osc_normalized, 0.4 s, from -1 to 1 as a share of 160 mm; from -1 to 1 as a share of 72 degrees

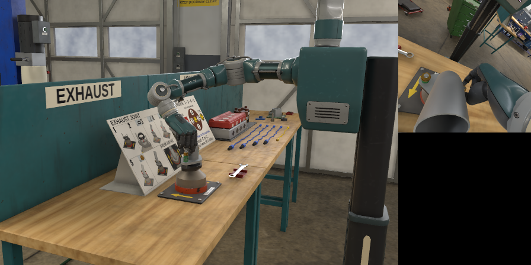R 498 -50 164, 3 -10 -99, -98 18 -5, 4, tips 12 33 124, 16 62 125, 7 44 68, -10 41 61, -22 40 55. Base. Camera -5 1110 491, 36 -91 -20, -93 -37 2

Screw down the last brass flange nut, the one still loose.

[0.004, 0.005, 0.001, 0.004, -0.002, -0.004, 1.00, 0.010, 0.037, -0.012, 0.009, -0.029, -0.012, 0.001, 0.007, -0.014, 0.000, 0.007, -0.005, 0.003, 0.006, -0.010, 0.000, 0.000, 0.000]
